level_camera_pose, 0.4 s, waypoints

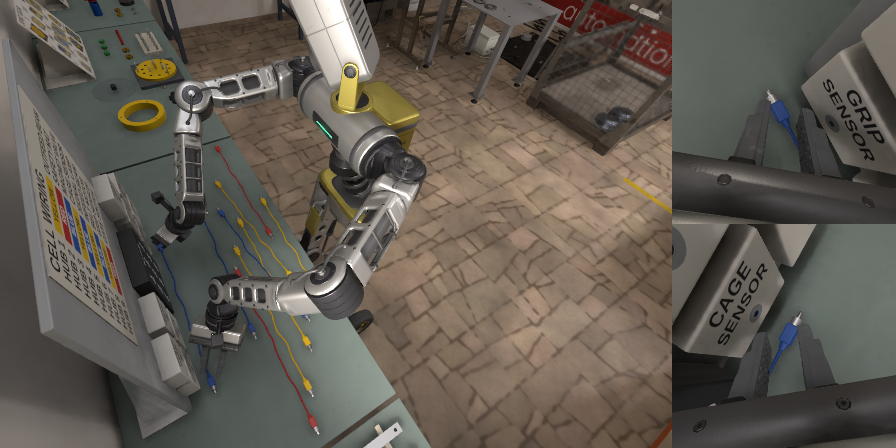R -446 861 561, -64 76 12, 31 11 94, 25. L -221 862 200, -17 76 -62, -98 -11 15, 25. Base. Camera 1743, 7 80 60, 100 -8 0
R389715390436576512531511594025 L445715300483576438402489515025 B500500500

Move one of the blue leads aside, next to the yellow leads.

R388716390436576512531511594025 L445717299483576437402489514025
